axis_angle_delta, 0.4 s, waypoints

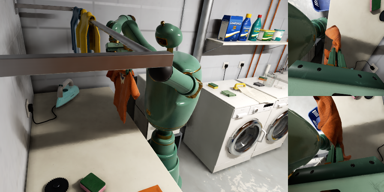R 338 -105 1291, 0 42 -91, 100 0 0, 3. L 337 81 1302, 0 0 -100, 100 1 0, 5. Base. Camera 686 967 1638, -41 -80 -44, -91 41 9

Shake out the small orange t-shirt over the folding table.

right position: 0.0 -0.1 0.0; rotation: 0.78 0.20 0.59 0.1; gripper: 0.3
left position: 0.1 0.0 0.0; rotation: 0.97 -0.13 0.22 0.1; gripper: 0.4
base: 0.0 0.0 0.0
